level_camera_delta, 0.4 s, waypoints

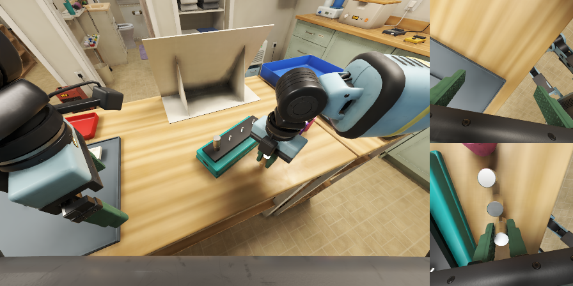R 142 347 220, 0 100 0, 67 1 -74, 19. L -185 237 92, 0 100 0, 66 0 -75, 110. Base. Head 0 51. Camera 384, 0 77 63, 100 0 0

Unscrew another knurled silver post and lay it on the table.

R500510500500502500494 L500500500
